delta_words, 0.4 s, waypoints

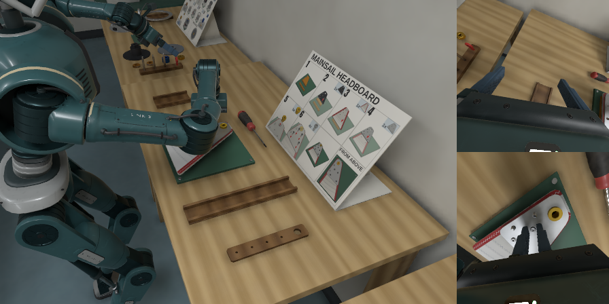R -62 651 925, -1 100 1, 100 1 3, 16. L -230 511 1259, 60 71 37, 52 0 -85, 110. Base. Camera 1541, 0 63 77, 100 0 0

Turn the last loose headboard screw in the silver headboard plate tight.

R right 1 ccw 55 L right 0 B500500500
